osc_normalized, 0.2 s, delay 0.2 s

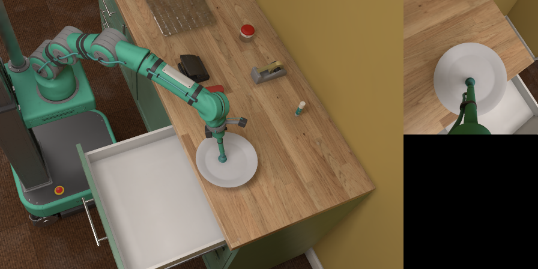R 530 -600 959, 17 -23 -96, -40 -91 14, 0. Camera 10 -1203 2485, 28 42 -87, 91 -40 10

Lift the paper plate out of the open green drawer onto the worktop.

[0.022, 0.000, -0.129, 0.009, -0.002, 0.022, 1.00]
